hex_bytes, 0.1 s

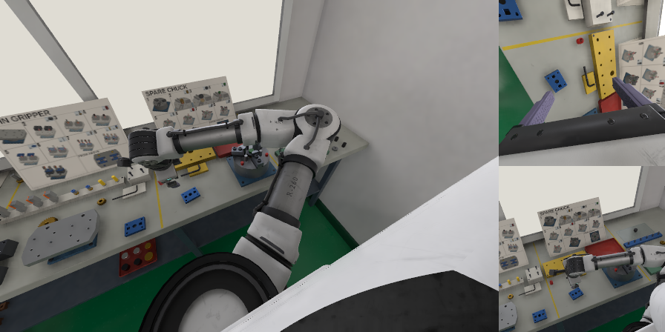R -273 440 373, -22 86 46, -38 -50 78, 110. Base. Head -26 49. Camera 1466, 0 75 66, 100 0 0

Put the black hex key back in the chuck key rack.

8058007C280080080000E800800800800800
